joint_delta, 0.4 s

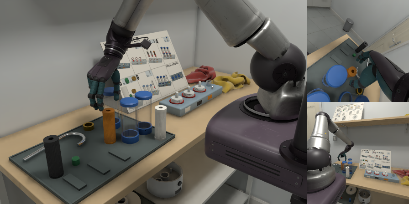R joints -35 45 -45 96 -112 -79 44, 493 138 149, 0 0 -100, -18 98 0, 69, tips 15 5 124, 24 88 125, 6 89 126, -10 40 66, -22 39 60. Torso joints 755. Base. Camera -124 648 484, 60 -70 -39, -76 -65 0

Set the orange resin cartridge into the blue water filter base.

R507518510502512510484485t500506500i500490500m500490500r500500500l500501499 B500500500
